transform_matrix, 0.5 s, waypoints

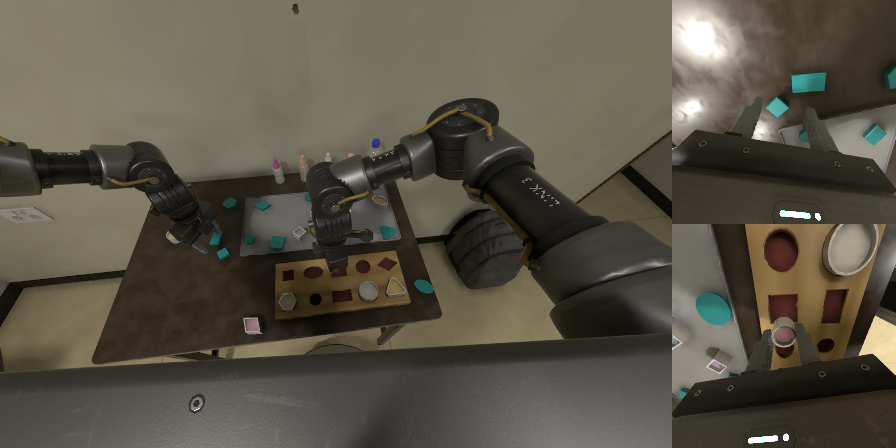R 405 -8 73, 0 0 -100, -96 -27 0, 31. L 498 351 67, 0 0 -100, 91 -42 0, 58. Base. Camera 121 -4 689, 56 -3 -83, -5 -100 0
right matrix: 0.266 -0.964 -0.002 0.405 -0.964 -0.266 0.003 -0.008 -0.004 0.001 -1.000 0.073; gripper: 0.031
left matrix: 0.420 0.907 -0.003 0.498 0.907 -0.420 -0.001 0.351 -0.002 -0.002 -1.000 0.067; gripper: 0.058
base: 0.000 0.000 0.000

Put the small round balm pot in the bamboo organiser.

right matrix: 0.268 -0.964 -0.002 0.346 -0.964 -0.268 0.002 0.029 -0.003 0.002 -1.000 0.064; gripper: 0.023
left matrix: 0.428 0.904 -0.004 0.540 0.904 -0.428 -0.001 0.466 -0.003 -0.003 -1.000 0.057
